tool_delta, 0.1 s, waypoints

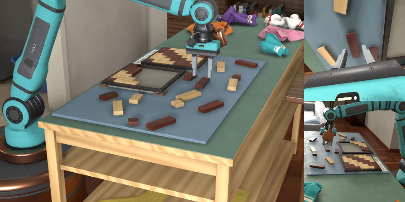R 175 559 1627, 0 100 0, -93 0 38, 45. Camera 612, 0 38 93, 100 1 0

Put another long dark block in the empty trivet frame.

R500497502500500500500
